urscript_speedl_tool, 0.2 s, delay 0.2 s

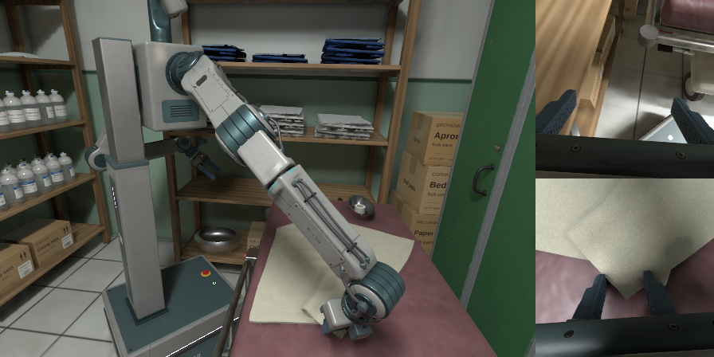R 163 505 490, -12 87 47, 97 -1 25, 42. L -253 456 1381, 73 68 -1, -1 0 -100, 110. Camera 1199, 1 33 95, 100 -2 0

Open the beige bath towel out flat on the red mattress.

speedl(in_tool([-0.003, 0.004, 0.000, 0.01, 0.01, -0.04]), a=5) # right
rq_move(180) # right
speedl(in_tool([0.000, 0.000, 0.000, 0.00, 0.00, 0.00]), a=5) # left
rq_move(0) # left
